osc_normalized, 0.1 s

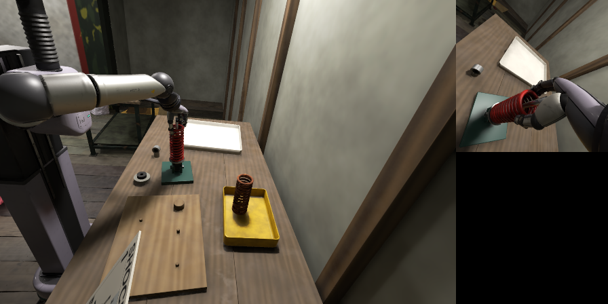R 462 -42 200, -1 0 -100, 42 91 0, 45, tips 13 10 105, 20 68 105, 5 68 105, -9 36 47. Base. Camera 572 -757 539, 10 86 -50, 99 -5 12

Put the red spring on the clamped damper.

[0.000, 0.000, 0.000, 0.000, 0.000, 0.000, 0.24, 0.000, 0.000, 0.000, 0.000, 0.000, 0.000, 0.000, 0.000, 0.000, 0.000, 0.000, 0.000, 0.000, 0.000, 0.000]
